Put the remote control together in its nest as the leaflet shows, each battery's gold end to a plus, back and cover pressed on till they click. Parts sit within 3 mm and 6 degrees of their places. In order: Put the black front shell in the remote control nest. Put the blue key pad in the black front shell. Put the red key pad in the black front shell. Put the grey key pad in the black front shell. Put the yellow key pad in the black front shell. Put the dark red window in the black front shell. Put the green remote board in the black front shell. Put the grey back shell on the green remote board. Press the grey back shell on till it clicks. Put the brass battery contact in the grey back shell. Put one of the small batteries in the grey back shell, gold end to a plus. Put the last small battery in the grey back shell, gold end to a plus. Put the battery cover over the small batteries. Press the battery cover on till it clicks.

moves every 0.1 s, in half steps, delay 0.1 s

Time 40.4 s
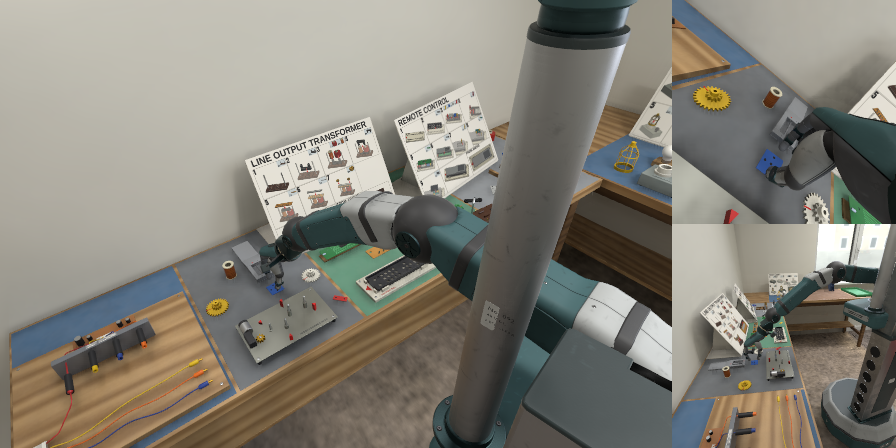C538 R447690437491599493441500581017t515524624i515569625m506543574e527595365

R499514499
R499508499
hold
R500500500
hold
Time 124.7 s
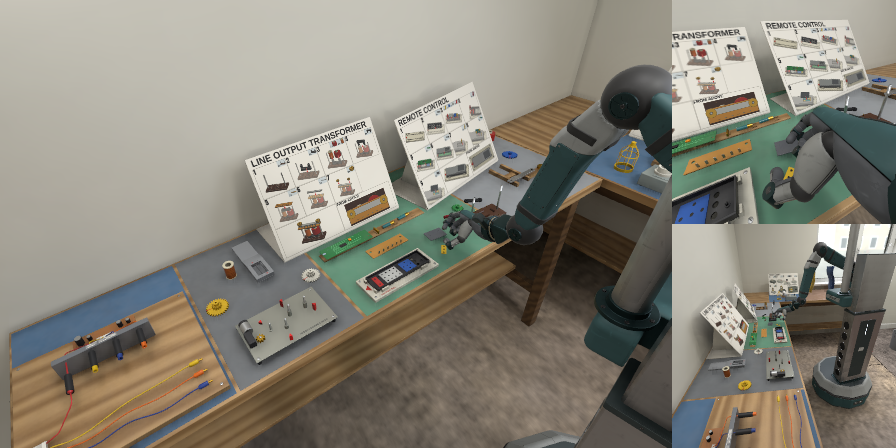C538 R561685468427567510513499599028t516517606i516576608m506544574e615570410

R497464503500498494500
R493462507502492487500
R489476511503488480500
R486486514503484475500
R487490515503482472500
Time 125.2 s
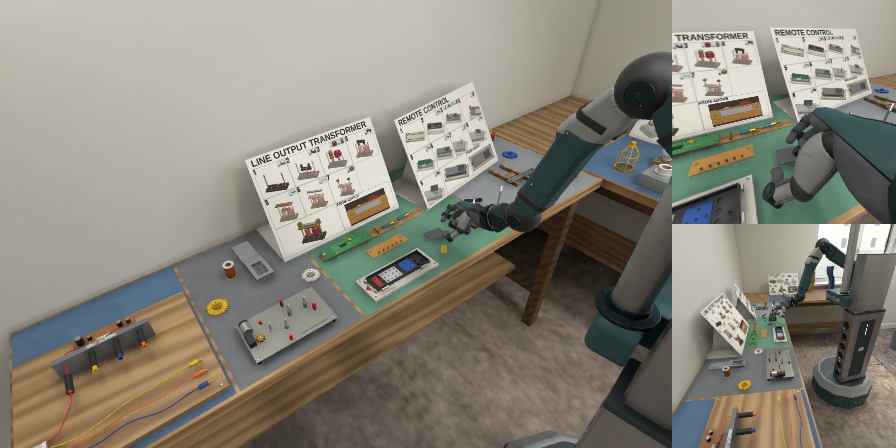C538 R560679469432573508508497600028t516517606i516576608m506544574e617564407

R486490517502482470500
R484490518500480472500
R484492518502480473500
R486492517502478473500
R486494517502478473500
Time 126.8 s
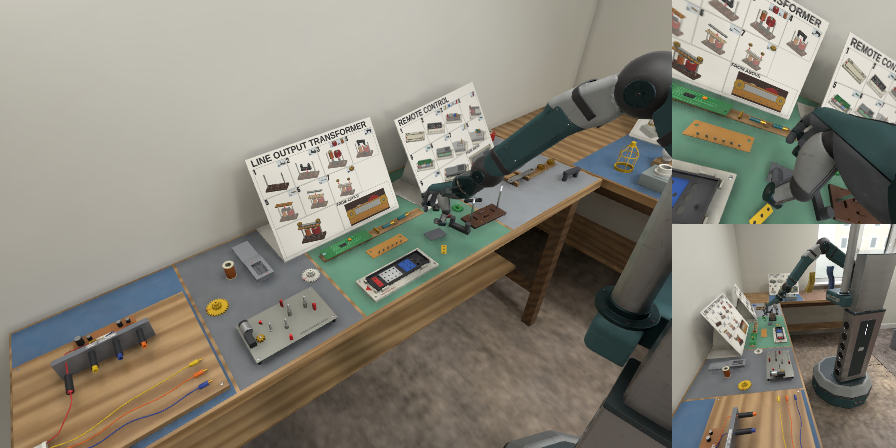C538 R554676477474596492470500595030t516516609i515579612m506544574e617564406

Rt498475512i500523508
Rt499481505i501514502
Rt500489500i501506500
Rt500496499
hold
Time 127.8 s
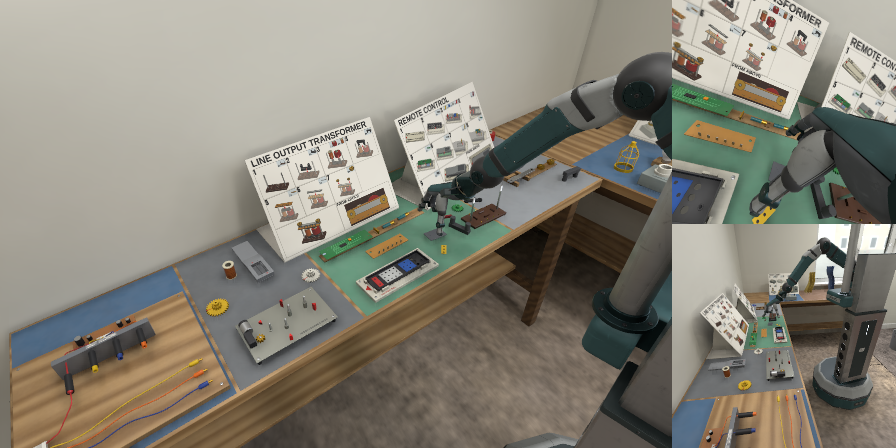C538 R553676476474596492471500596071t516488623i515604624m506544574e616564405

R503500500 B452502451
B444503446
R500498500 B437504439
B432505435
B430505434
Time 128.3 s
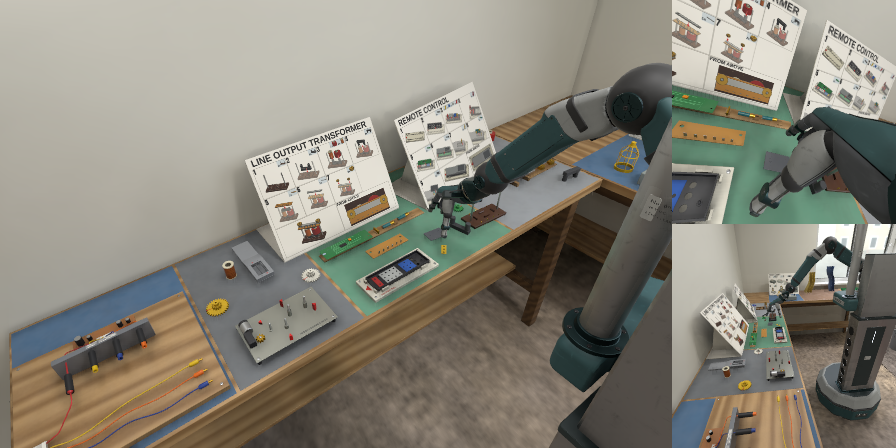C538 R559676474473596497490500599072t516488623i515604624m506544574e607564393

B430505436
B432505439
B436504443
B443504449
B451503457
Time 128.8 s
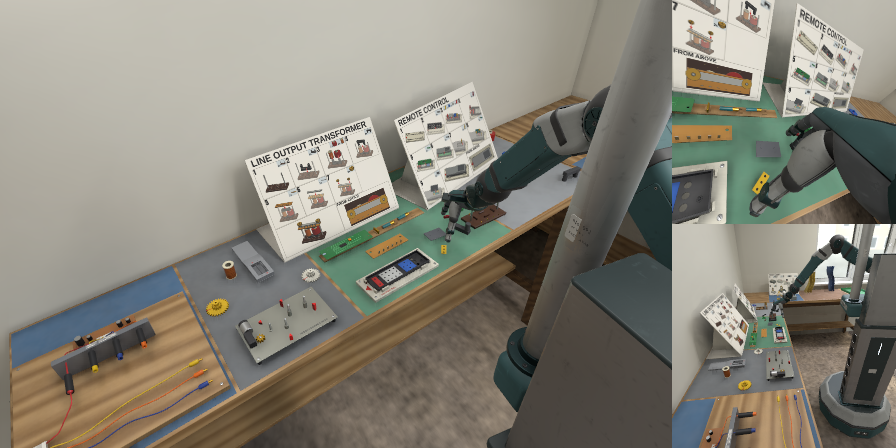C538 R564676469474596504514500599072t516488623i515604624m506544574e590564378

B460502466
R500500500 B471502477
B483501486
R500500500
hold
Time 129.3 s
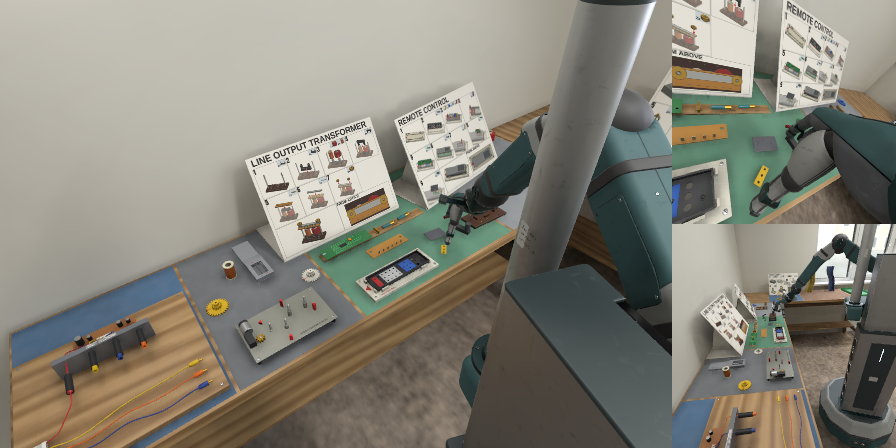C538 R564676467474596506522500598072t516488623i515604624m506544574e584564374

R500500500
hold
hold
R504522499t499503501i499496501 B500500500
R507544499t499512501i499487501
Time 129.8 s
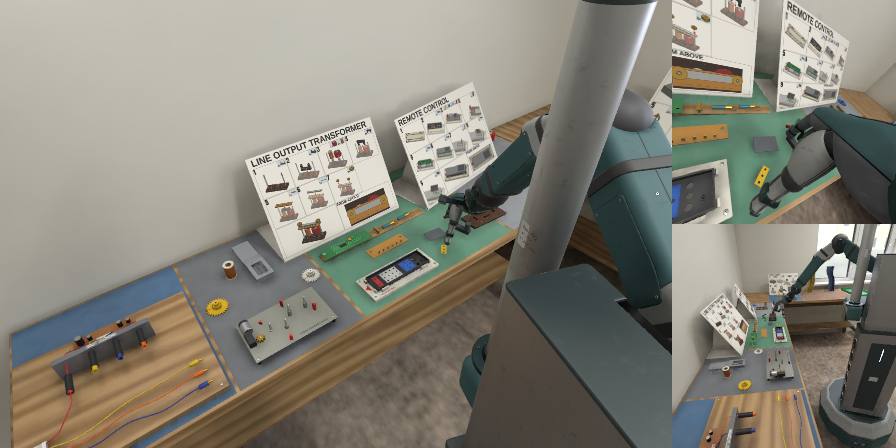C538 R564677467474596506521500598071t516488623i515604624m506544574e583564374

R503552500500498497500i500488500
R496542501t500512500i500491499
R496524499t500511500i500490500
R499508499t500512500i500487500
Rt500513500i500488500
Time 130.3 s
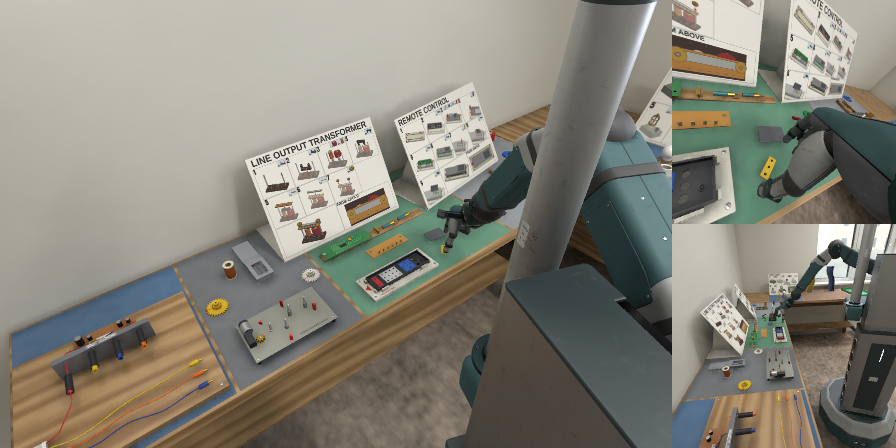C538 R564686467475597505520500598044t515506624i515585626m506544574e583570378

Rt500511500i500488500
R500500500t500510500i500495500
R500500500500500500500t500509500i500495500
Rt500500499i500495499
Rt501503499i501490499m500500497
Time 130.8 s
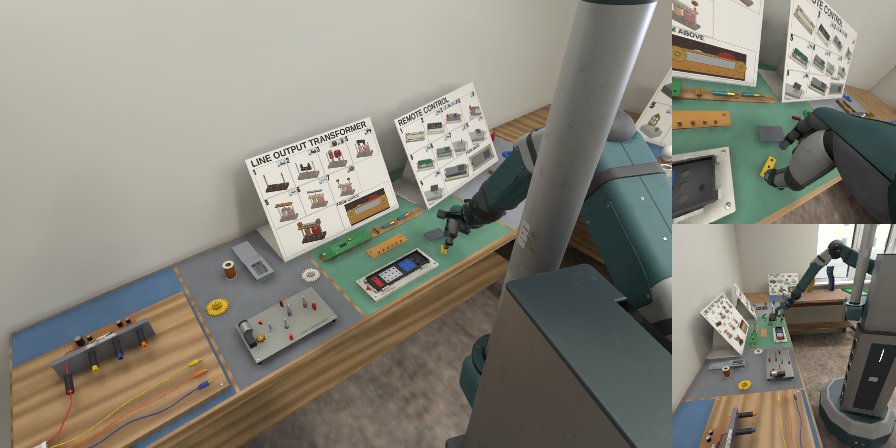C538 R564687467475597505520500598021t515522624i515572625m506544574e583570378

Rt500501500i500499500m500499500
Rt500505500i500498500m500500499
R500502500t500499500i500502500m500500502
R497510500t500503499i500497499m500500499
R493520501501502501500t500500501i500502500m500500501
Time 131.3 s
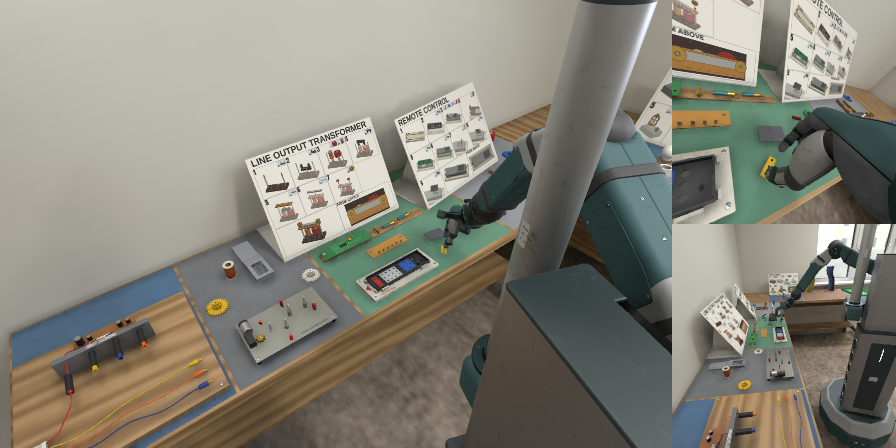C538 R564687467475597505520500598017t515524624i516567625m506543574e583570378

R493526501t500501501
R496526501
R497520500500500500500
R499514501
R500510500
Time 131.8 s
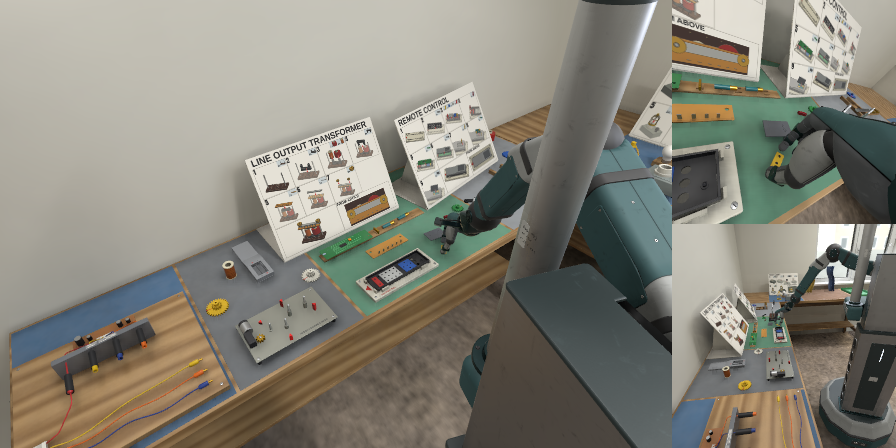C538 R563693467474596506521500598017t515525625i516569625m506543574e582575380

hold
hold
Rt500506500i500497501
hold
Ri500495500
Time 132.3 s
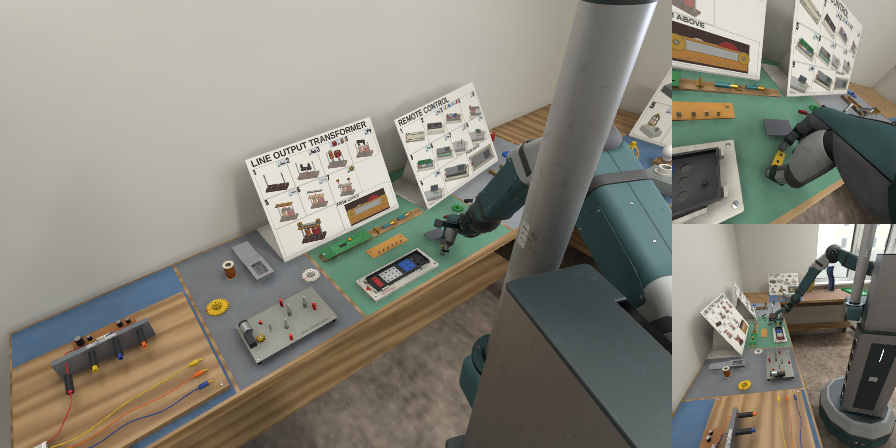C538 R563694468474596506521500598015t516526625i516568626m506543574e582576381

R500500500t500504499i500497499
Rt500508498i500493498m500500497
hold
Rt499505499m500500497
Rt499504499i500496499m500500497
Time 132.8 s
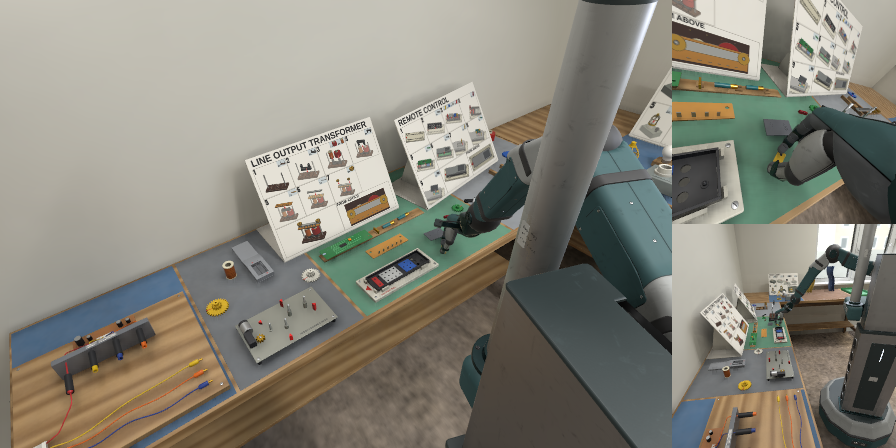C538 R563694468474596506521500598008t516531624i515564625m506544571e582576381

R499498499m500500497
hold
R500496500
R500488500
R500478500
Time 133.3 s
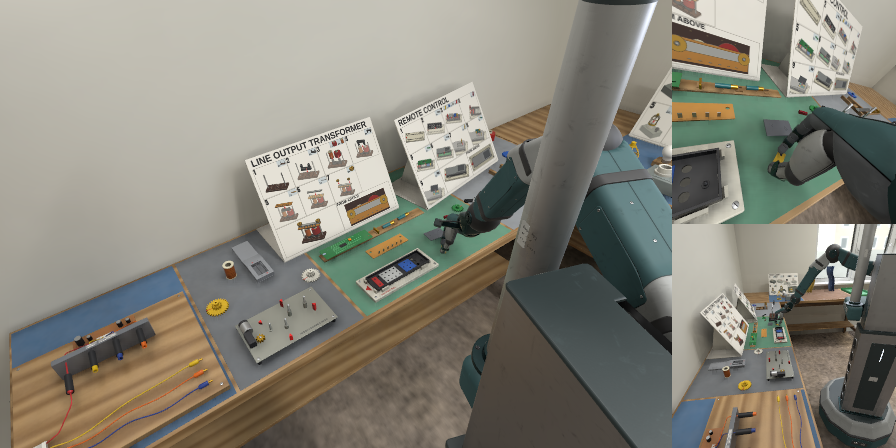C538 R562693467474596506521500598008t515531624i515564625m507544568e582575380

R500466500
R500458500
R496450493
R490448481500498500500
R481456460500496500500
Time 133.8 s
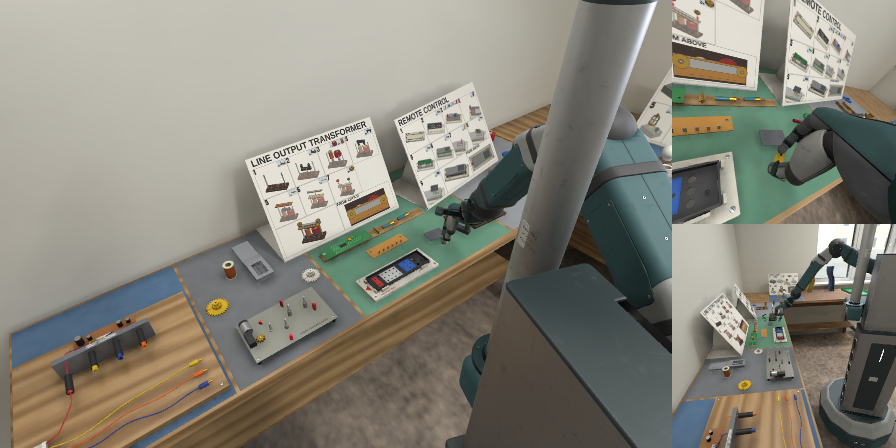C538 R562683467473596506521500598008t515531624i515564625m507544568e582569377

R472468443500494500500
R468478433500492500500
R470486435499492499500
R479494459
R490498484
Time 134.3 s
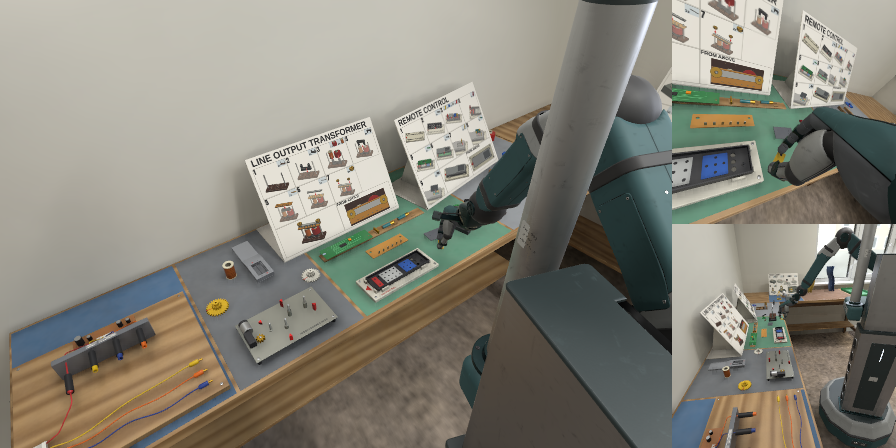C538 R555676452473596505515499599007t515532624i515563625m507544568e580557369

hold
R499500499500500500500i500499500
Rt500499501i500501501m500500506
Rt500502500i500498500m500500503
Rt500497501i500501501m500500505
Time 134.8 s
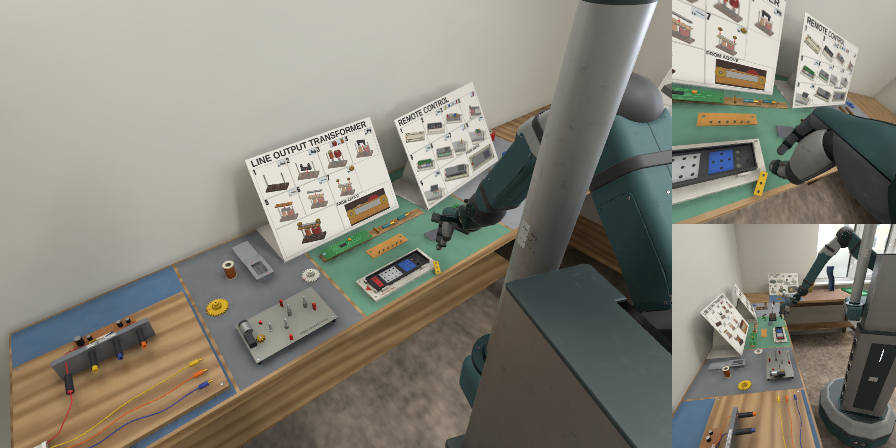C538 R555676451473596504514500599003t515534624i516561625m507543571e579557368

hold
hold
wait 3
R499504496506496497500t500494500i499506500
R499508490511492497500t500492500i499507500
R499512487517490495500
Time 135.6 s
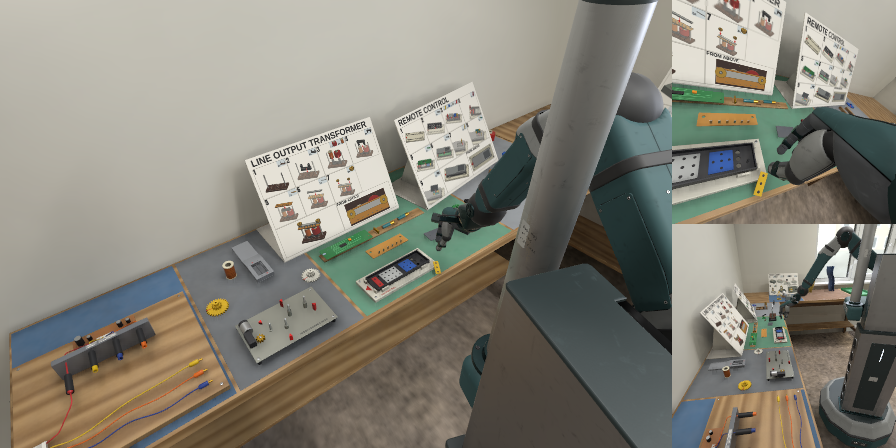C538 R555676451474596505513498599008t515530625i515563626m507543574e579557368

R499514484521488493500
R499518482524486493500
R497520480526486492500
R499520482526486492500
R500520483524488490500
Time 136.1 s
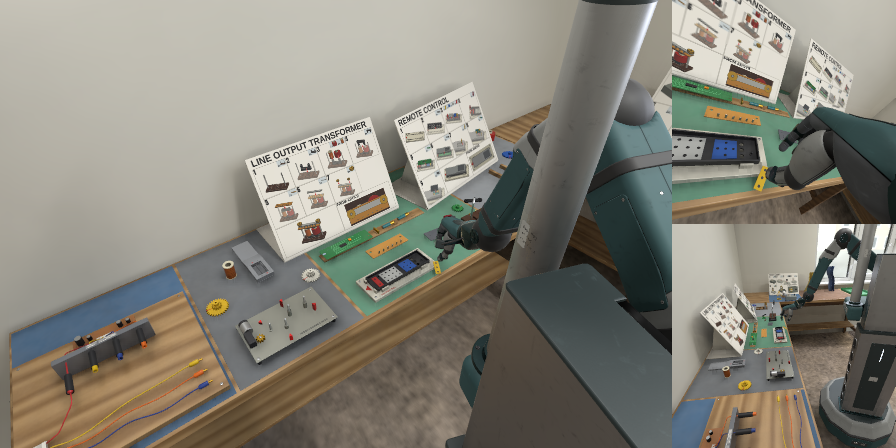C538 R555680448478595521502479598017t515524624i515569626m507543575e578559369

R500518486521490490500
R499516487518492493500
R499522490514494495500
R499528493509496497500
R497520497504498499500
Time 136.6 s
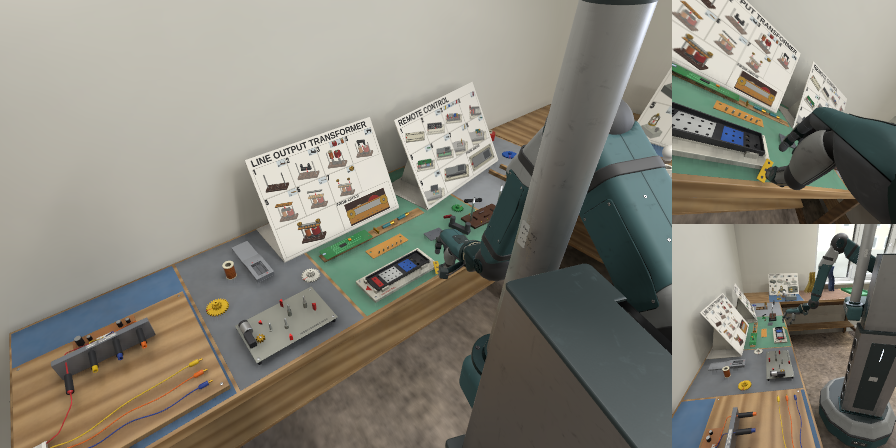C538 R555685445483592536491462592017t515524624i515569626m507543575e576564373

hold
hold
hold
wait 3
R500508503t500502500i500499500
R498516507501500501500
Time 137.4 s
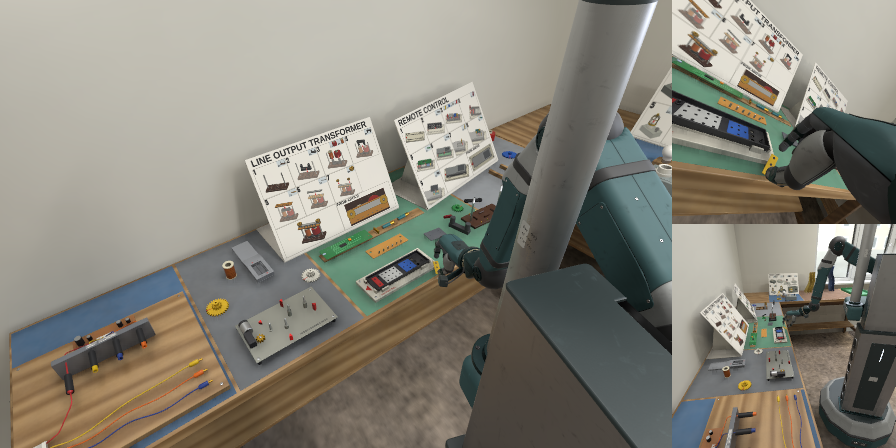C538 R554688445483591537490461591017t515524624i515569626m507543575e576567375

R498520510
R500518508
R501514507
R501510504
R501506501
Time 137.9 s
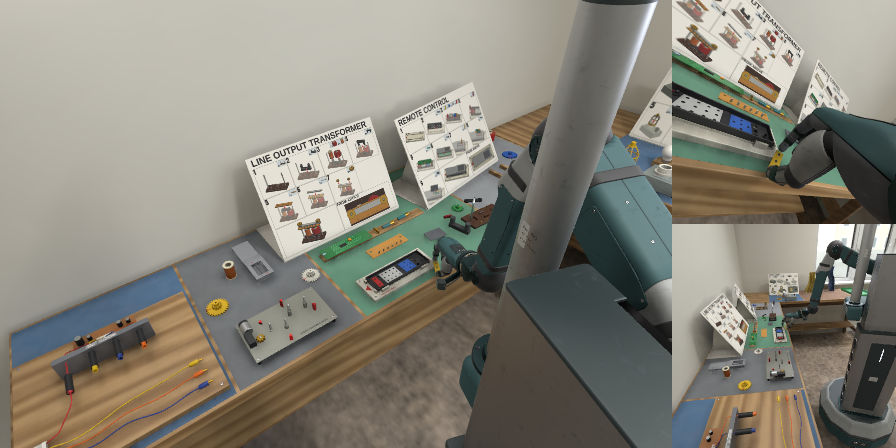C538 R554692447483591538491460591015t515526625i515568626m507543575e575571377

R501502501500500500500
hold
R500502500t500499500
Ri500500499
hold
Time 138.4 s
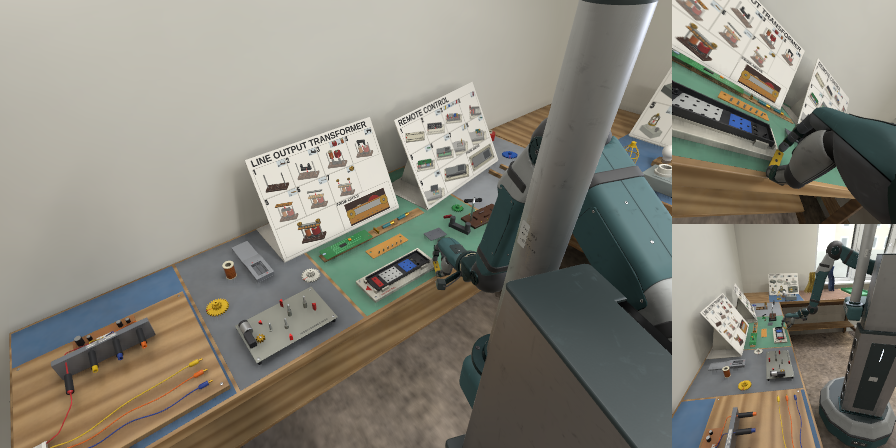C538 R554692447483591538491460591015t515526624i515568626m507543575e575572378

hold
hold
R499502501
Rt500502500i500499500m500500499
R497502503t501505499i501496500m500500497
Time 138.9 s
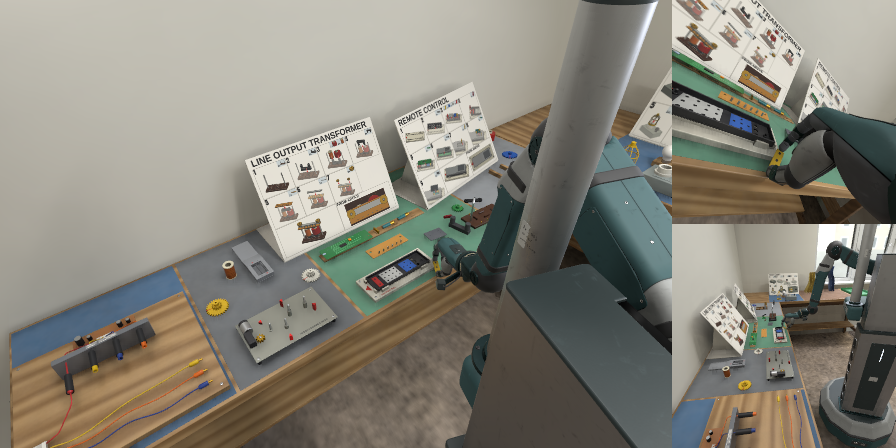C538 R554693447483591538491460591015t515526624i515568625m507543575e575572378

hold
Rt500503499m500500497
Rt500501500i500498500m500500497
Rt500499500i499500500
hold
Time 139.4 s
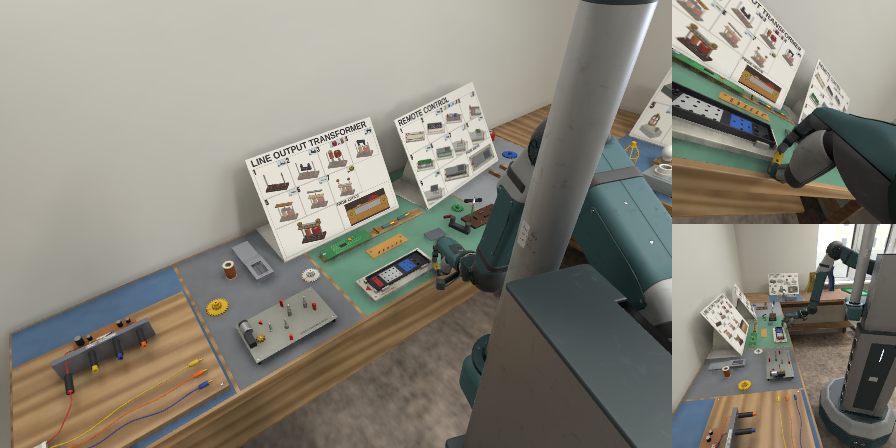C538 R554693447483591538491460591010t515530623i516565625m507544570e575572378

Rt500498501i500501500m500500501
Ri500502500
Rt500497501m500500502
Rt500501500i500501500
Rt500503500i500497500m500500499
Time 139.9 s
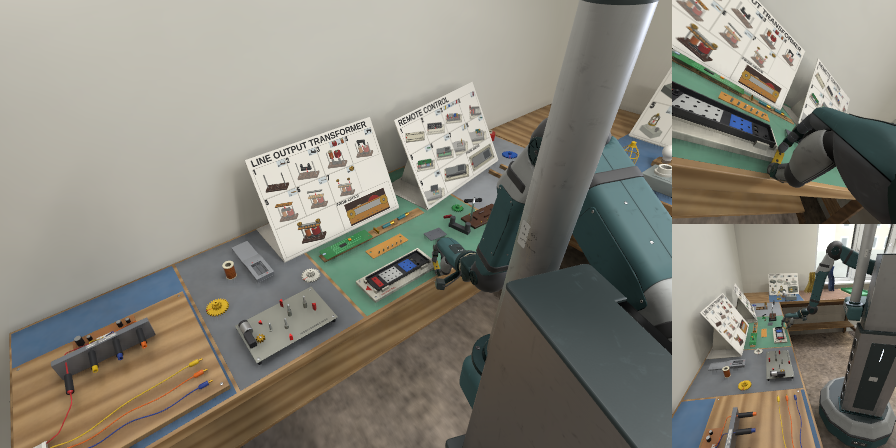C538 R554693447483591538491460591010t516530624i516566625m507543571e575572378

Rt500504499m500500497
hold
R499500501i500497499m500500497
hold
hold
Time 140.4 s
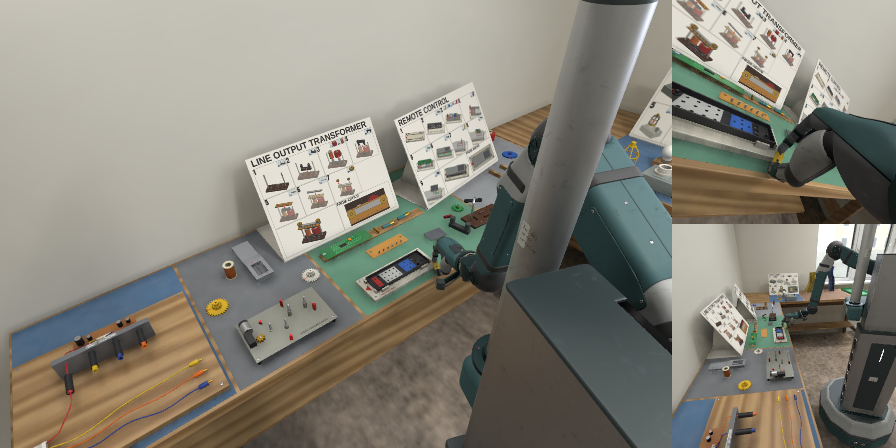C538 R554693447483591538491460591009t515530624i515565625m507544567e575572378

R500498500
Rt500503500
Ri500498500
Rm499500501
R500498497
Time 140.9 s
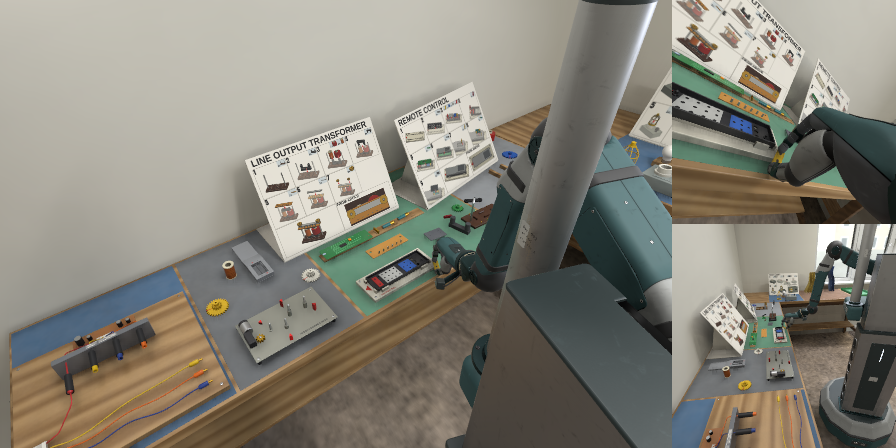C538 R554692447483591538491460591009t515531624i515565625m507543567e575572377

hold
hold
R500498500
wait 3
R500498497
hold
hold
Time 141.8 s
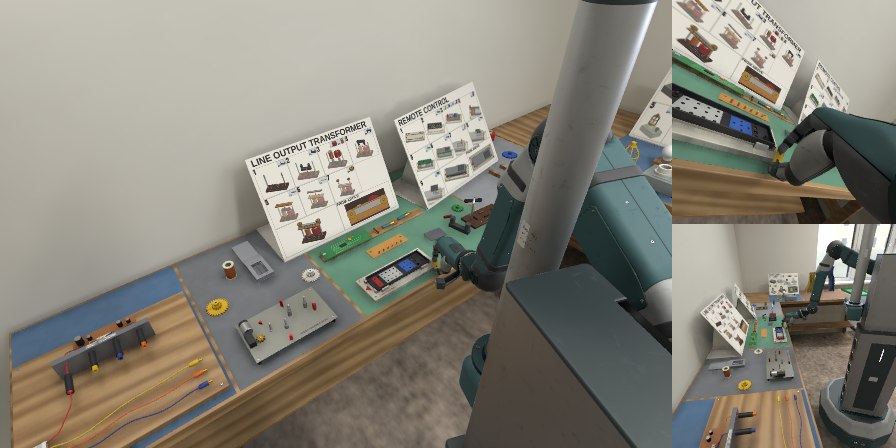C538 R554692447483591538491460591008t515531624i515565625m506543567e575571377

R500498500
R500496500
R499496499
R500496497501500501500
hold
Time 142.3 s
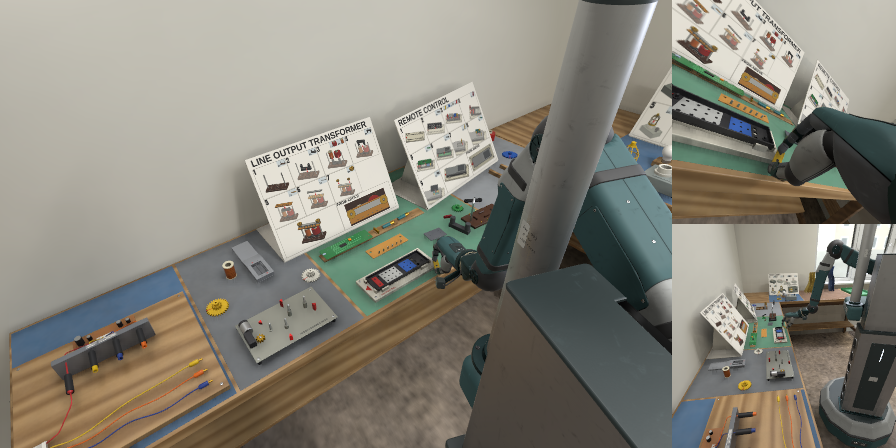C538 R554691447482591538491460591008t515531624i515565625m506543567e575571377

R500498500500500500500
hold
hold
hold
R500490500
R500480500
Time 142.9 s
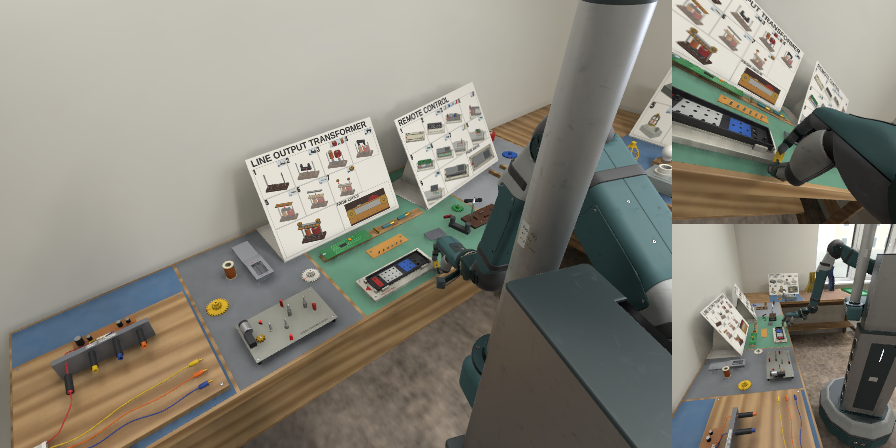C538 R554690447482591538491460591008t515531624i515565625m506543567e575570376

R503474503494504503500
R507476507489508508500
R510484510483512511500
R511490511479514512500
R514492514476516512500
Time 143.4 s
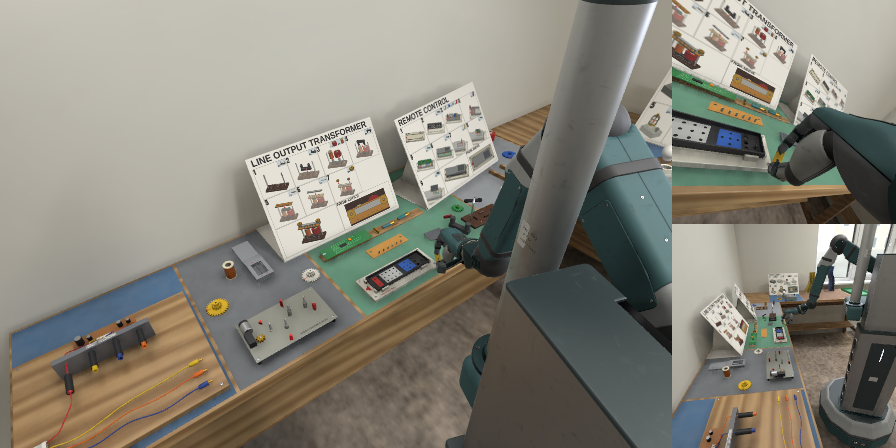C538 R555686448479593531499468595008t515531624i515565625m506543567e577565374

R515492516476518512500
R514494517477518514500
R514494514477518514500
R513494513480516511500
R513494510483514508500
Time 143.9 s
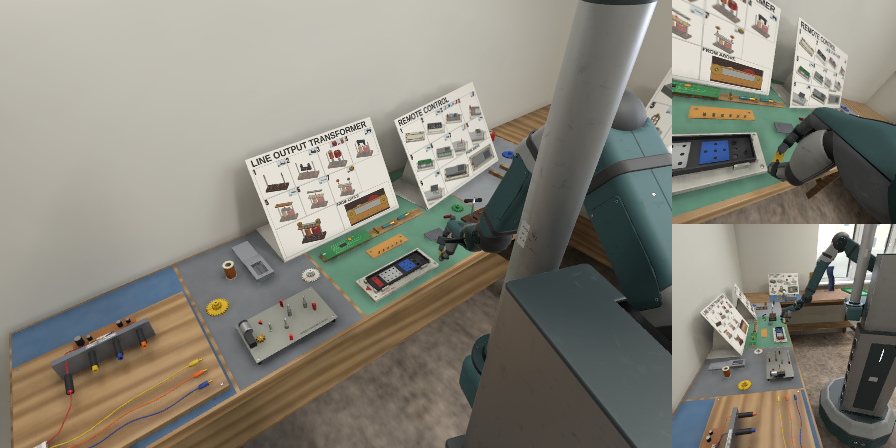C538 R558684451471594515517489598008t515531624i515565625m506543567e579562372

R511496509486512508500
R508496509489510506500
R504498504494506503500
hold
hold
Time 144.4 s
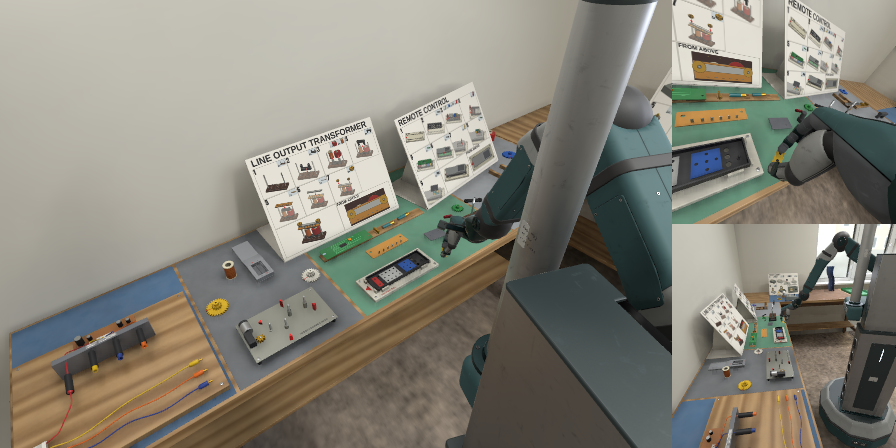C538 R559683453467594509525500597008t515531624i515565625m506543567e581561372

hold
B505500505
B513500513
B523500522
B532501531
R500500500 B541501541
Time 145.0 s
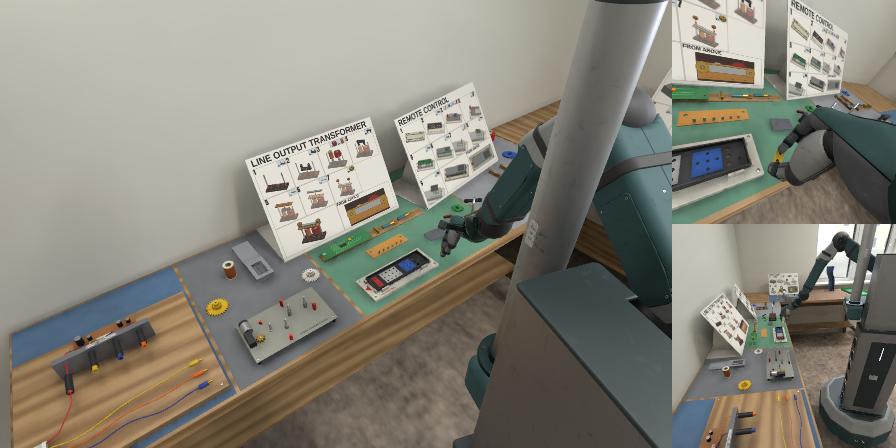C538 R559683454467594508521499598008t515531624i515565625m506543567e585561374

B548502548
R500500500 B555503554
B562503560
B567504564
R500500500 B570504568
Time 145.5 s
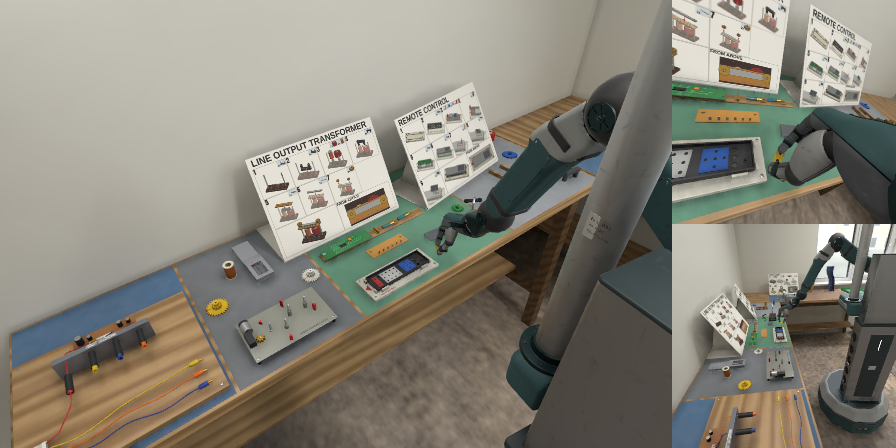C538 R556683456466594502505499600008t515531624i515565625m506543567e595561381

B572505570
R497500500499500499500 B573505570
B572505570
R500500500500500500500 B570505567
B568504565
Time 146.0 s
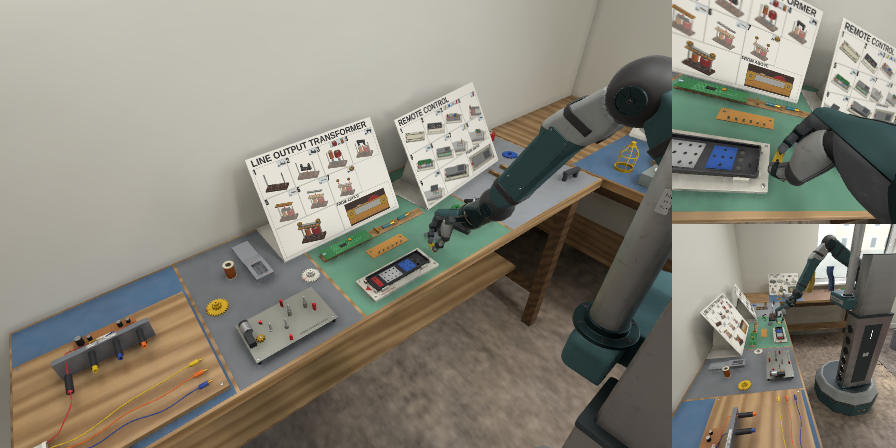C538 R553683459467594493479500598008t515531624i515565625m506543567e608561396

B563504560
B558503555
R499500499 B551503549
B544502541
B535502533
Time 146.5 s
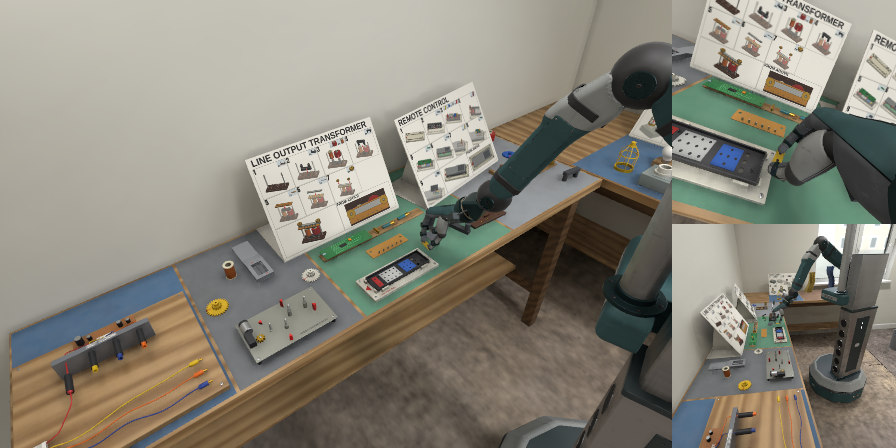C538 R549683461469594486457500590008t515531624i515565625m506543567e618561413

R500500500 B526501524
B516501515
R501498501
hold
hold
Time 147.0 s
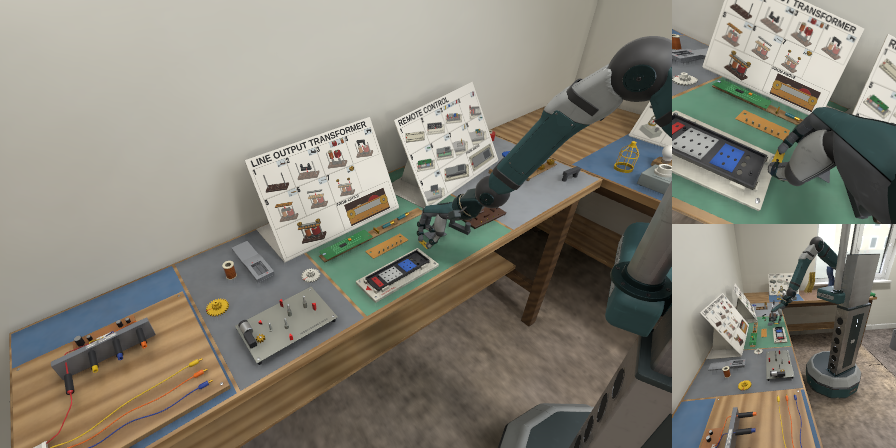C538 R548683462470594484452500588008t515531624i515565625m506543567e619561418

hold
hold
hold
R492500489500496500500 B500500500
R485502479501494499500
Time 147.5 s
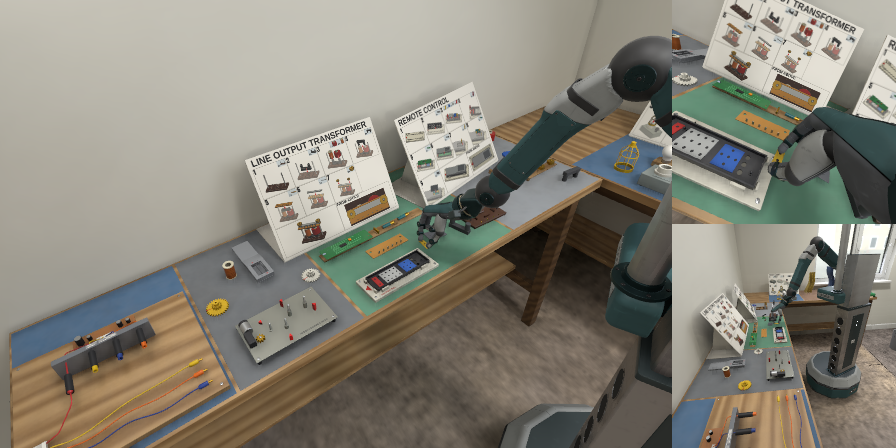C538 R548683462470594484452500588008t515531624i515565625m506543567e619561418

R479504470501492499500
R476504467501492501500
R478508471501492501500
R480514477500494500500
R486516486
